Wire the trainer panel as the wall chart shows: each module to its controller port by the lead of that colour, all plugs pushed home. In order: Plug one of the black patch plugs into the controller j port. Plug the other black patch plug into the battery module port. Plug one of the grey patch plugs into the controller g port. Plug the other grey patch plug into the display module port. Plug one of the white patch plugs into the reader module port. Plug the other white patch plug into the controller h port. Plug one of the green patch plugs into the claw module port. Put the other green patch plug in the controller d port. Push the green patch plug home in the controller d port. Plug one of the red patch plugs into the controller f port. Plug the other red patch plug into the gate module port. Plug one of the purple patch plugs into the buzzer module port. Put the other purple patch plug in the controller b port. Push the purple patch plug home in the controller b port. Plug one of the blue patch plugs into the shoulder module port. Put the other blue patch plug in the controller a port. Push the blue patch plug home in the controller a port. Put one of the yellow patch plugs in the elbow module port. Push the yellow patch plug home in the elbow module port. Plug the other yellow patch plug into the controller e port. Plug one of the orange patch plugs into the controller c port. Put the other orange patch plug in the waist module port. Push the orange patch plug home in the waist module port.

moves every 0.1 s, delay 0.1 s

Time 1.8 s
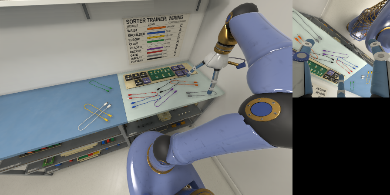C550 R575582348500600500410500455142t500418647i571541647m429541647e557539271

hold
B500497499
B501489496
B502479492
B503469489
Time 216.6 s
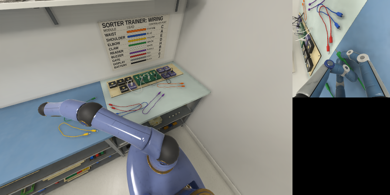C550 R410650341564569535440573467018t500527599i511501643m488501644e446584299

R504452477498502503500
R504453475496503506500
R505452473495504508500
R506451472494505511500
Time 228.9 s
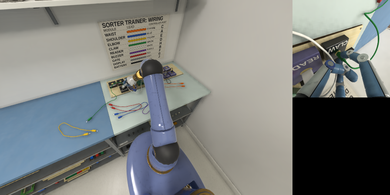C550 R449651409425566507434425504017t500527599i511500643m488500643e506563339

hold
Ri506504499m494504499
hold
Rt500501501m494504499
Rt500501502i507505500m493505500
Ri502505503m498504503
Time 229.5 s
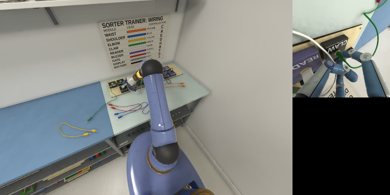C550 R449651409425566507435424504024t500527599i516503641m484503642e506563340

Ri498503503m502503503
Rt500499499i495501502m505501502
Rt500499498i496501502m504501502
Ri499501502
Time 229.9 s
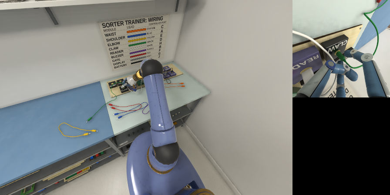C550 R449651409425566507435425504027t500528601i516507644m483507645e506563339

hold
Ri500501501
Rt500500501
R502498499t500501501
R509490499t500501502
R516480496t500501502
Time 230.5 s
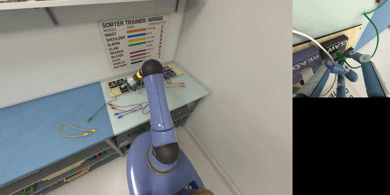C550 R450651409425566507435425504026t500527600i515509646m485508646e506563339

R517468486500501500500t500500502
R513462476500503498500t500500501
R501467472499507494500
R491478473497511490500
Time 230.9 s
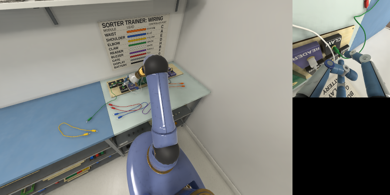C550 R456639404426566509434425505026t500528602i515509646m485508646e510553331

R485487478496514488500
R486492482496514487500
R486494485496514487500
R486496486496514487500
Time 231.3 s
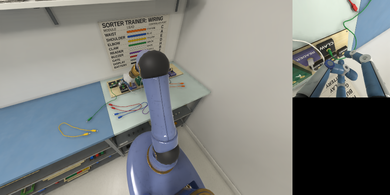C550 R452633395439577519426437521026t500528602i515509646m485508646e505543315

R485496486495515488500
R486497486494515489500
R487497487494515489500
R487498487493515489500
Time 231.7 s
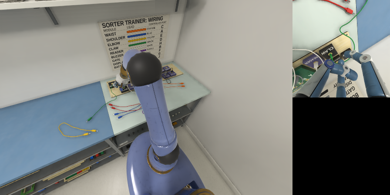C550 R446632389458588523423452541026t500528602i515509646m485508646e498540306

R487498487492515489500e473506489
R486499486492514490500
R486499486492514490500
R487500487491515490500
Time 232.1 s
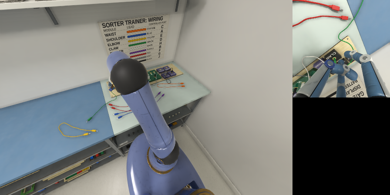C550 R441631383476595521428469561026t500528602i515509646m485508646e488542301

R487501487490515491500
R487501487490515492500
R486501488490515493500
R485501488489514494500
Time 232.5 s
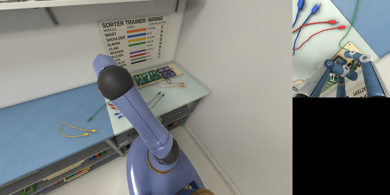C550 R436631377493599511440487579026t500528602i515509646m485508646e479547301

R485501488489514494500
R486501488488514495500
R487502489488515495500
R487503490488515496500
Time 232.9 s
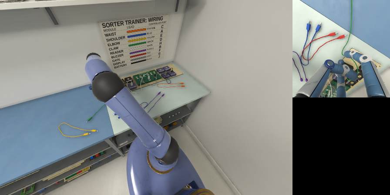C550 R430632372503600496458505590026t500528602i515509646m485508646e471555306

R487504489488514497500
R487504488487514497500
R488503489487515498500
R488503490487515499500
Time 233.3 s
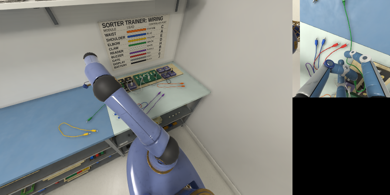C550 R425633366506597478478523595026t500528602i515509646m485508646e466563313

R488503489487514500500
R487504489487514500500
R487505489487515500500
R488505489487515501500
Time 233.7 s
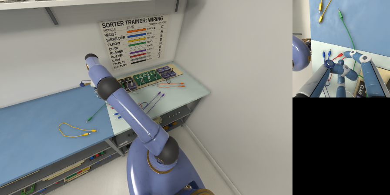C550 R420634361501591459499541591026t500528602i515509646m485508646e465571319

R488506488488515502500
R489506489488514503500
R489507490488514504500
R490509491488515504500
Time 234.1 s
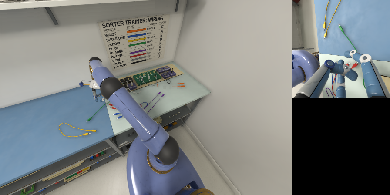C550 R414637356489583445517556581026t500528602i515509646m485508646e465574323

R490510490488515504500e502500501
R489512489488515505500e501499500
R487517488489515506500
R487521487490514506500
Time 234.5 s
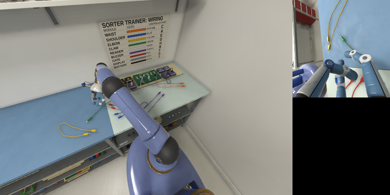C550 R409641351471571436529570565026t500528602i515509646m485508646e466574324

R489524488493509504500
R493523491497505502500
R497514495
hold
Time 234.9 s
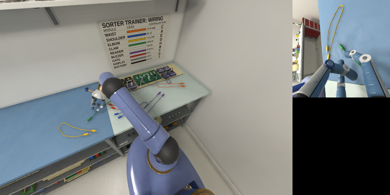C550 R404650346458562433533579552026t500528602i515509646m485508646e466575324

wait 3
Ri498499500m502500500
R500500500
Ri499499500
hold
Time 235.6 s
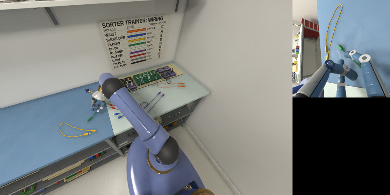C550 R404651346458562434533578552024t500528602i514508646m486508646e465575324

hold
hold
hold
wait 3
R496505489
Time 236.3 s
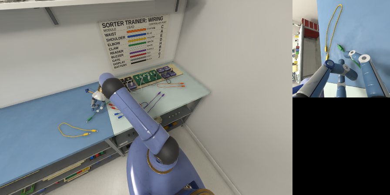C550 R404651346458562434533578552024t500528602i514508646m487508646e465575324

R491510477499501501500
R487512473
R487512476
R490512484500501500500
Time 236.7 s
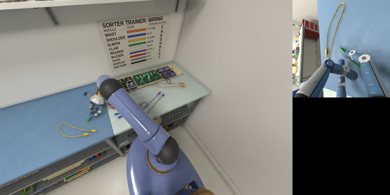C550 R401655339457561434533579551024t500528602i514508646m487508646e464574321

R494511491
R497509497
R499506499
Rm500500501
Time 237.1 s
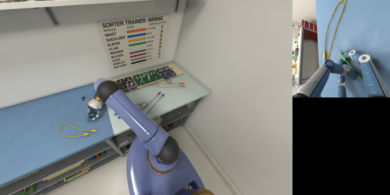C550 R398659334456561434533579551023t500528602i513507646m487507646e462575319

R500502500i500502501m499502501
Ri500504502m499504502
Ri500507503m498507503
Rt500500499i500509503m497509503
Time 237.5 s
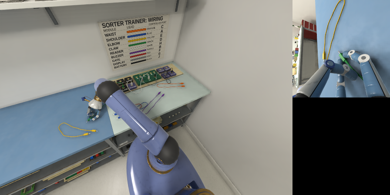C550 R398660334456561434533579551022t500528602i513505646m487505646e462575319

Rt500500498i486496493m514496493
Ri486494492m514494492
Ri488495493
Rt500500501i489499495m511498495
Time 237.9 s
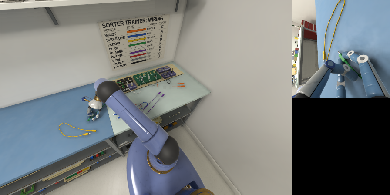C550 R398660334456561434533579551018t500528600i510504645m489504645e462575319

Rm511500495
Rt500500502
hold
hold
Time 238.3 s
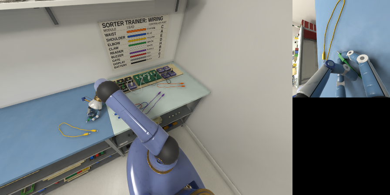C550 R398660334456561434533579551018t500528602i511503645m489503645e462575319

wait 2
Rt500499498i486494492m514495492
hold
Rt500500499i486495492
Ri486498493
Rm513498493
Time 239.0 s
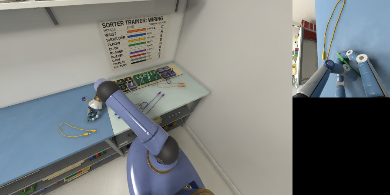C550 R398660334456561434533579551017t500528600i510501644m490501644e462575319

Rt500500501
hold
hold
hold
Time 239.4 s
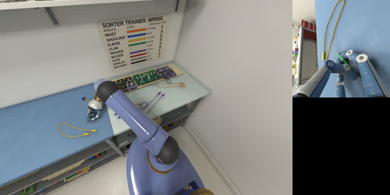C550 R398660334456561434533579551017t500528602i510501644m490501644e462575319

R503486500e501493495
R508472501
R517460503
R525455508
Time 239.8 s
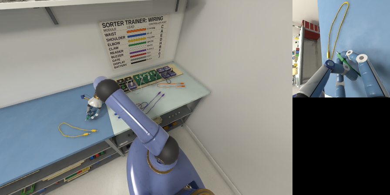C550 R400653334456561434533579551017t500528602i510501644m490501644e463571318

R533457512501499498500
R537462515503499497500
R541468516506498495500
R545472516508498494500e518477488
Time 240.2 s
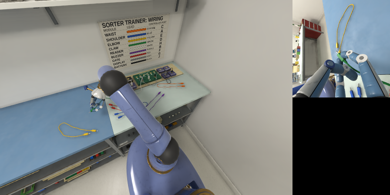C550 R414635340457564437535576554017t500528602i510501644m490501644e472559315

R546476517511497493500
R546480517512497491500
R548483518513497491500
R550484519513497491500
